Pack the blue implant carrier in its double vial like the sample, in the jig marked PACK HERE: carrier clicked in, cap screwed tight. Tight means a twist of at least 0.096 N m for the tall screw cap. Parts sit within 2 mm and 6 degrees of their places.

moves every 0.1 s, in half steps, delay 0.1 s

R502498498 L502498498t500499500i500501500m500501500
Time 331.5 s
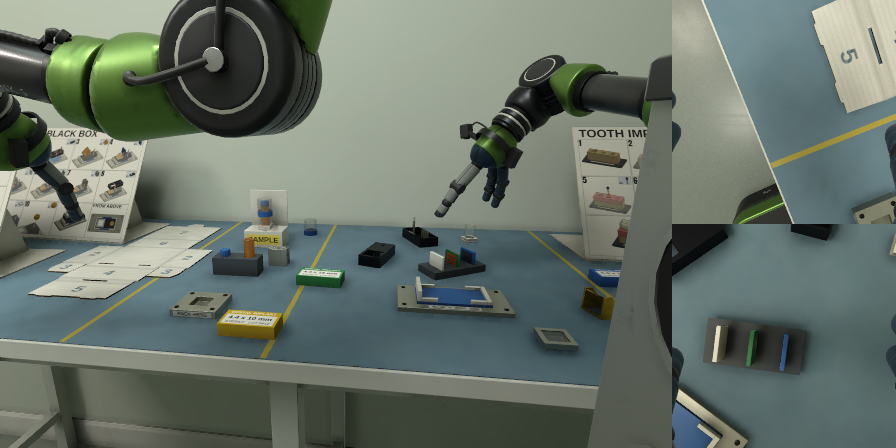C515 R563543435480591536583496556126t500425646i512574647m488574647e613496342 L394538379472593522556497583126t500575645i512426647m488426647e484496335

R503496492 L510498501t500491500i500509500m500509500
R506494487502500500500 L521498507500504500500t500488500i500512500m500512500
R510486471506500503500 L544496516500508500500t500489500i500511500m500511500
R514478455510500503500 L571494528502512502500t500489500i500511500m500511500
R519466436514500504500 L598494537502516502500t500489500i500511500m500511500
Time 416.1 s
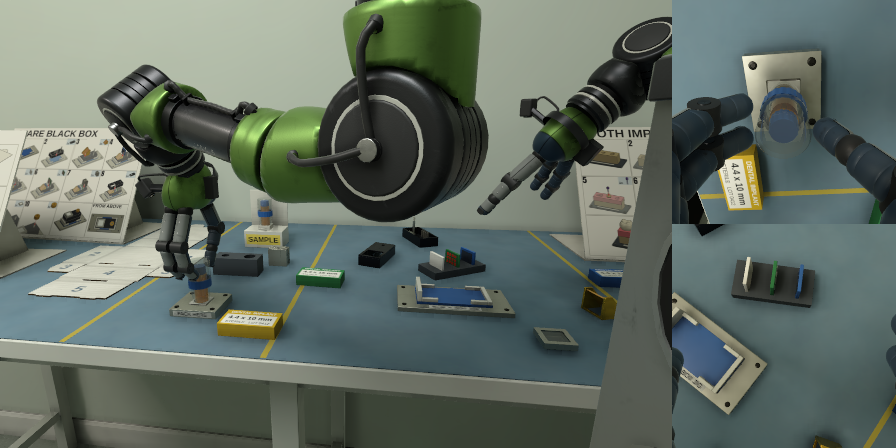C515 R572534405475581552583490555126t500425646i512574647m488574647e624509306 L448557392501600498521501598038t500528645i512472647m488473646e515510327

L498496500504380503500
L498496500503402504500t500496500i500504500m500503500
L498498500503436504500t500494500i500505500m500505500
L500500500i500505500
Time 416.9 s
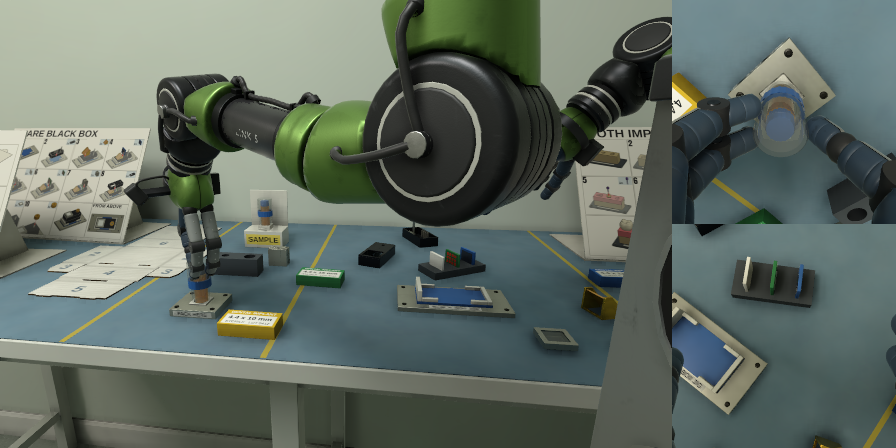C515 R572534405475581552583490555126t500425646i512574647m488574647e624509306 L448557392500600500442500581027t500522646i512478647m488478647e521509319

L500502498500522500500t500492497i500505498m500506498
L500504498500546500500t500487495i500508497m500509497
L500504498500580500500t500489496
L502504498500608500500
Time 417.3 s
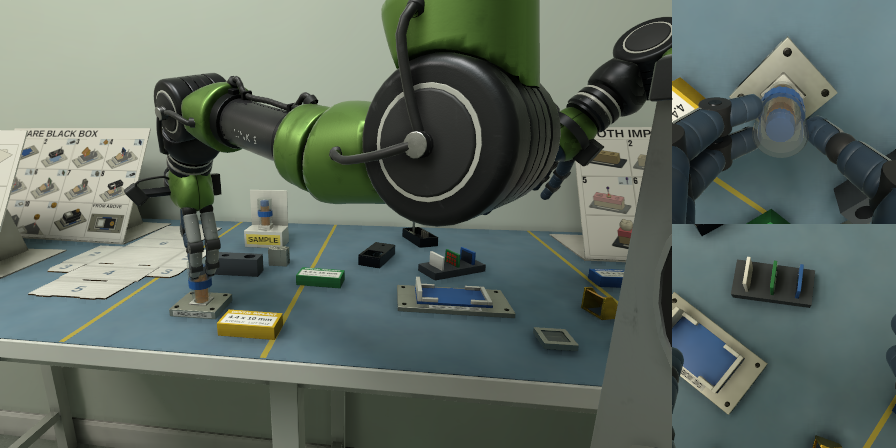C515 R572534405475581552583490555126t500425646i512574647m488574647e624509306 L448557392500600500449500586025t500521645i512479647m488479646e521509320

L502502498500628500500
L502502498502638498500
L502502500502642498500
L502502498502640498500
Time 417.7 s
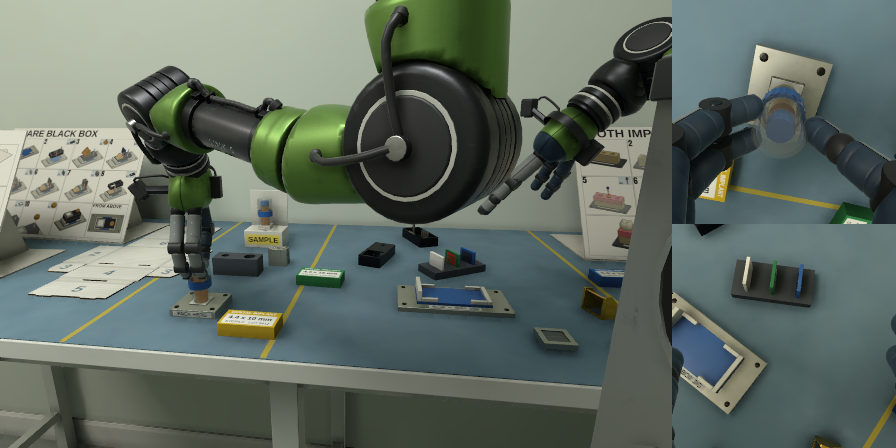C515 R572534405475581552583490555126t500425646i512574647m488574647e624509306 L448557392499600499509501600025t500521645i512479646m488479646e517510325

L502500498502622498500
L500500498501600496500
L500500498501566496500
hold
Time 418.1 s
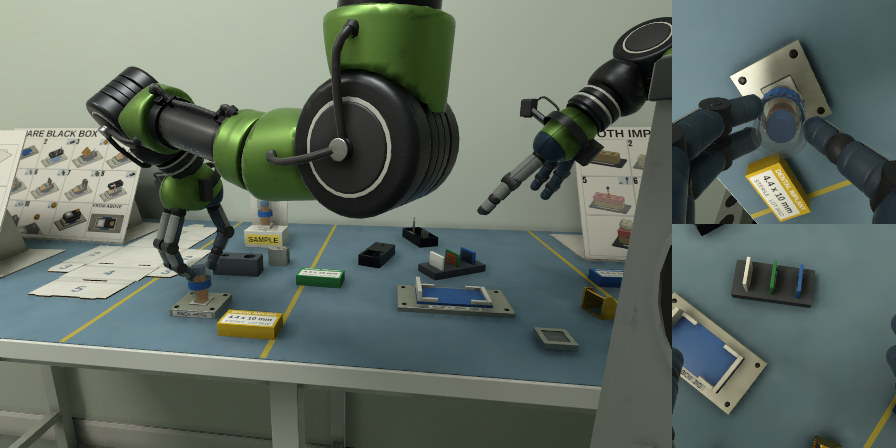C515 R572534405475581552583490555126t500425646i512574647m488574647e624509306 L449557392499600500570501572025t500521645i512479646m488479646e508510331

hold
hold
hold
hold
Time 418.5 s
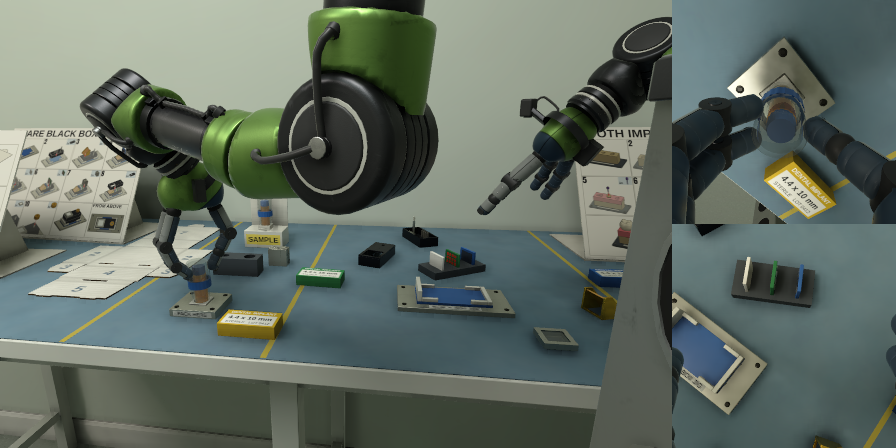C515 R572534405475581552583490555126t500425646i512574647m488574647e624509306 L449557392500600500580500560025t500521645i512479646m488479646e505510333

Lt500494499i500505499m500505499
L500498498t500499500i500501500m500501500
Lt500501500i500499500m500499500
L500498498500496500500t500502500i500497500m500497500
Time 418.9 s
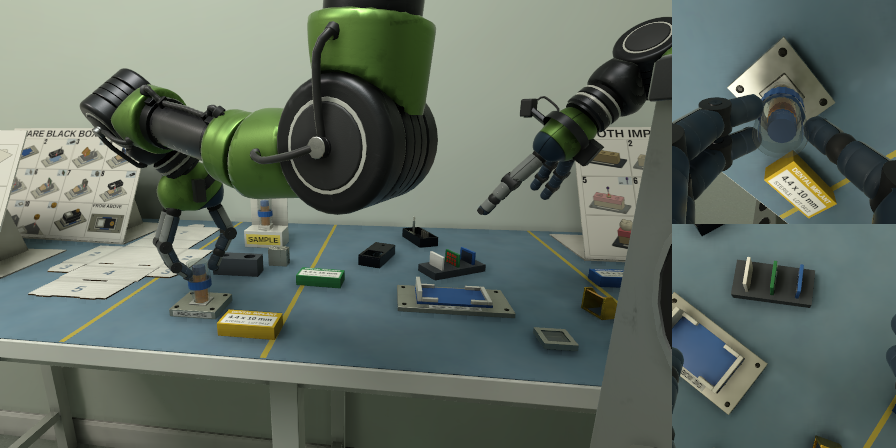C515 R572534405475581552583490555126t500425646i512574647m488574647e624509306 L449557392500600500580500560026t500522645i512479647m488479646e505510333

L500498498500476502500t500503500i500496500m500496500
L500498498500450502500t500504500i500496500m500496500
L502498498500416500500i500497500
L502498498500390500500
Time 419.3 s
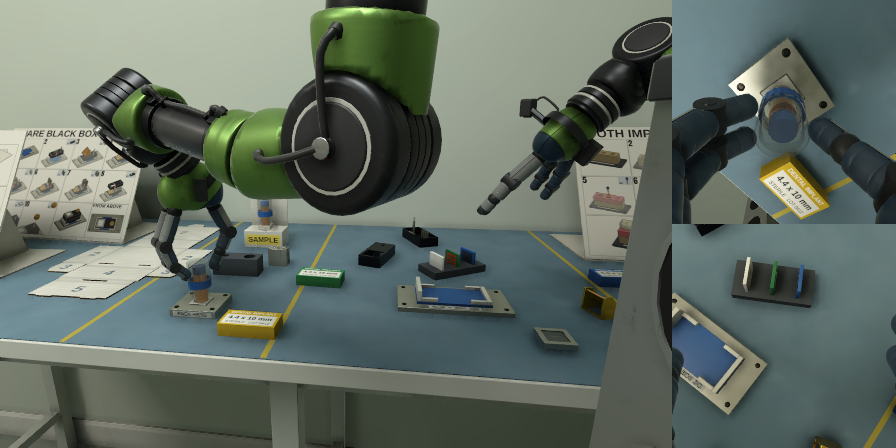C515 R572534405475581552583490555126t500425646i512574647m488574647e624509306 L448557392500600500574500568033t500525645i512475647m488475646e507510332

L500498498500372500500t500502500i500499500m500499500
L500496498500364500500i500499500
L500496498502362502500
L500496498502364502500
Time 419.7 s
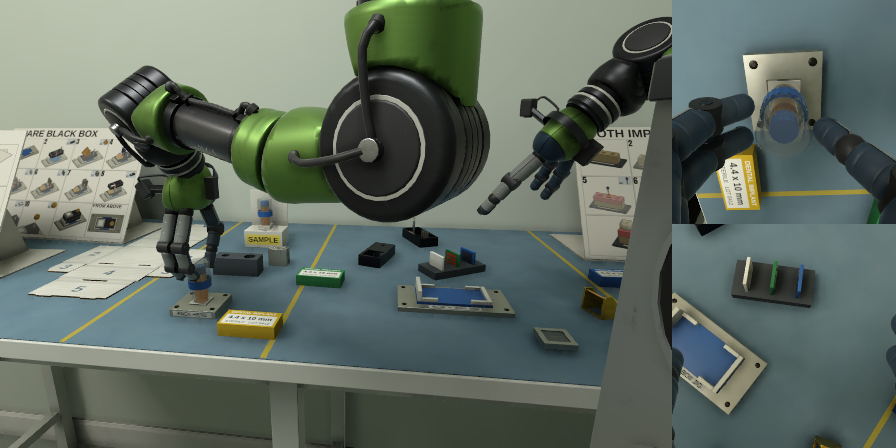C515 R572534405475581552583490555126t500425646i512574647m488574647e624509306 L448557392501600498519501598037t500528645i512473647m488473647e515510327

L500496500503382504500
L500496502503406504500t500496500i500504500m500504500
L500498502503440504500t500495500i500505500m500505500
L500500500502468502500t500495500i500505500m500505500
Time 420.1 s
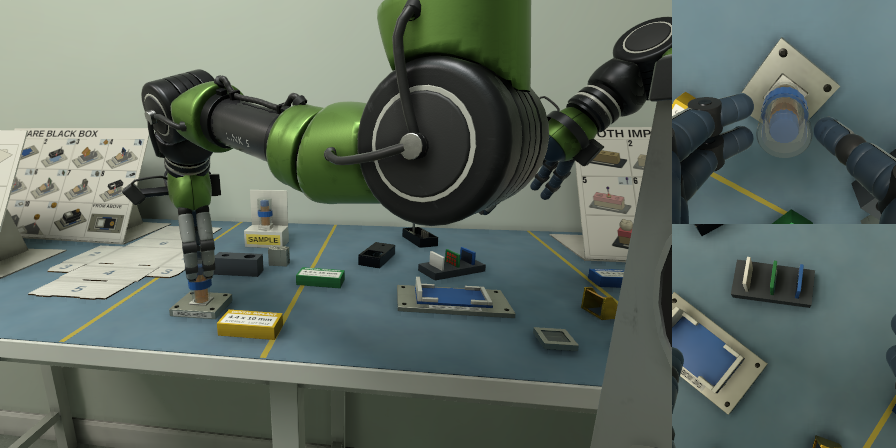C515 R572534405475581552583490555126t500425646i512574647m488574647e624509306 L448557392501600499449501586035t500526645i512474647m488475647e521509320

Lt500495500i500505500m500505500
L500500498t500495500i500505500m500505500
Lt500499500i500501500m500501500
L500500498500504500500t500496499i500503499m500503499
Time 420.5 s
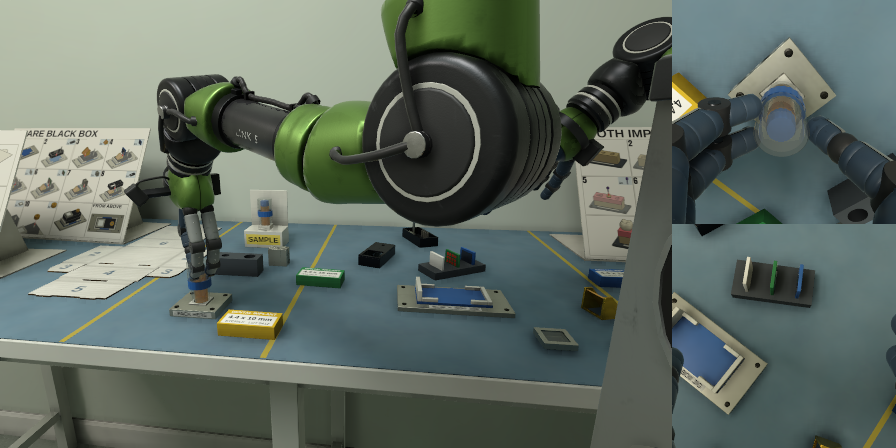C515 R572534405475581552583490555126t500425646i512574647m488574647e624509306 L448557392500600500442500581027t500522646i512478647m488479647e521509319

L500502498500524500500t500492497i500506498m500506498
L500504498500548500500t500489496i500509497m500508497
L502504498500582500500
L502502498500610500500t500489497m500508498
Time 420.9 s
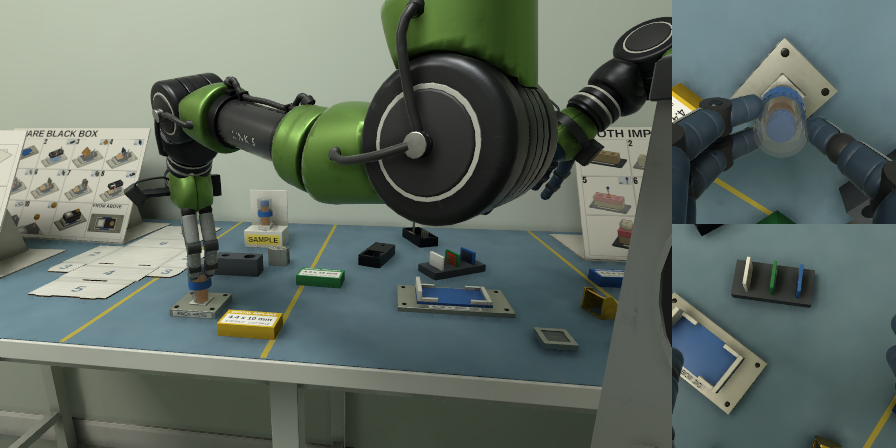C515 R572534405475581552583490555126t500425646i512574647m488574647e624509306 L448557392500600500454500589025t500521645i512479646m488479646e521509320

L502502498500630498500
L502502498502638498500
L500502498502642498500
L502502498502638498500
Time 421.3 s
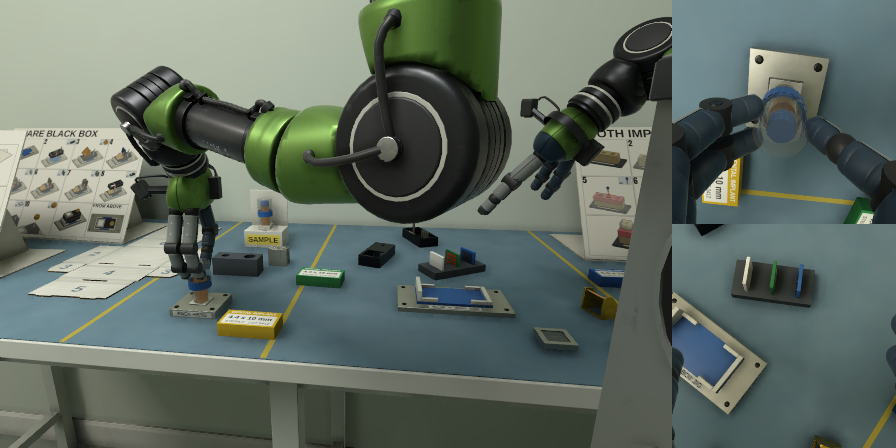C515 R572534405475581552583490555126t500425646i512574647m488574647e624509306 L448557392499600499520501598025t500521645i512479646m488480646e517510325

L500502498502622498500
L502500498500598498500t500492497i500506498m500506498
L500500498500562498500t500497499i500502499m500502499
L500498498498534498500t500501500i500499500m500499500
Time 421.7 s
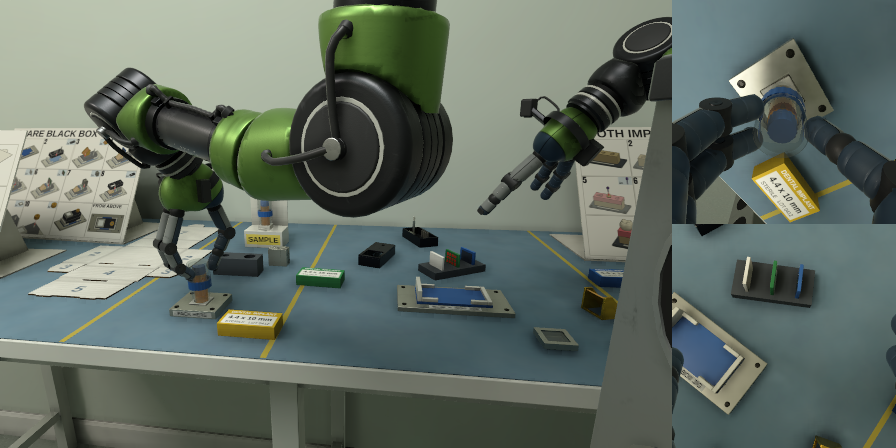C515 R572534405475581552583490555126t500425646i512574647m488574647e624509306 L449557392499600500574501567025t500521645i512479646m488479646e508510331

Lt500502500i500498500m500498500
L500498498500500498500t500503500i500497500m500497500
L500498498500478500500t500504500i500496500m500496500
L500498498500450500500t500505500i500496500m500495500
